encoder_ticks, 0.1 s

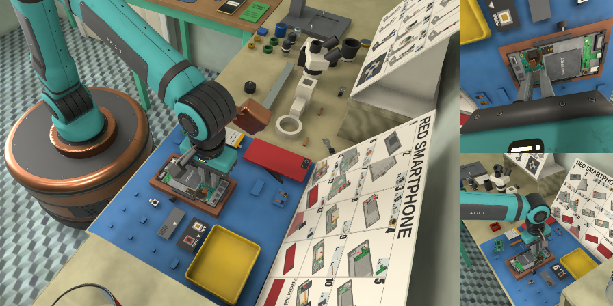R joints 9 14 95 0 70 -103, 779 -118 35, 0 0 -100, -100 -6 0, 15. Camera 1005 -427 639, -30 53 -80, 86 52 2
2154,2212,3128,2047,2848,877,15

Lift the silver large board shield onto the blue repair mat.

2154,2212,3126,2047,2851,877,10
